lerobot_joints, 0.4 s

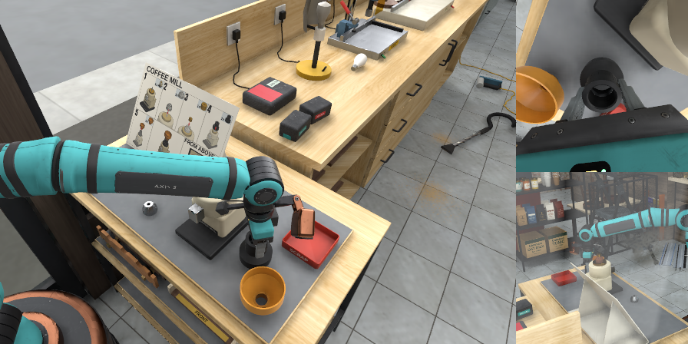R joints 52 14 90 0 76 -2, 517 -581 86, 0 0 -100, 77 64 0, 57. Camera 60 -781 807, 66 30 -69, 45 -89 4
{"j1.pos": 51.9, "j2.pos": 14.5, "j3.pos": 89.7, "j4.pos": 0.2, "j5.pos": 75.7, "j6.pos": -1.7, "grip.pos": 52}

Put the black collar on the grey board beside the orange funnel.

{"j1.pos": 51.9, "j2.pos": 14.6, "j3.pos": 91.0, "j4.pos": 0.2, "j5.pos": 74.2, "j6.pos": -0.4, "grip.pos": 43}
